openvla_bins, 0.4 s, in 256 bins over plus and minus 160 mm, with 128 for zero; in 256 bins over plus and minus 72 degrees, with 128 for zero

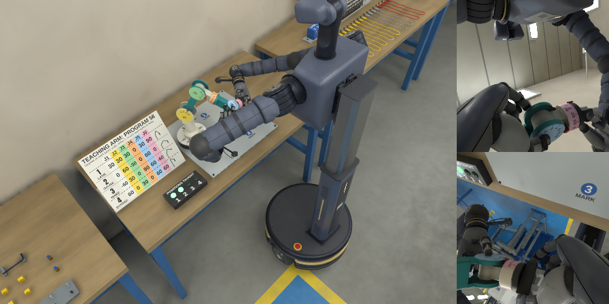R 63 -240 1671, 11 41 -90, 17 89 43, 32, tips 15 14 125, 18 76 125, 6 45 63, -10 41 57, -22 41 51. L 4 -195 1606, 3 -87 49, -50 41 76, 22, tips 22 -22 124, 14 -74 125, 6 -45 62, -10 -43 56, -22 -42 51. Base. Camera 2232, -9 -63 -77

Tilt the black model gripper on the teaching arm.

128 128 128 115 137 116 44 128 128 128 128 128 128 128 128 128 128 128 128 128 128 128 128 128 128 128 128 128 19 128 128 128 128 128 128 128 128 128 128 128 128 128 128 128 128 128 128
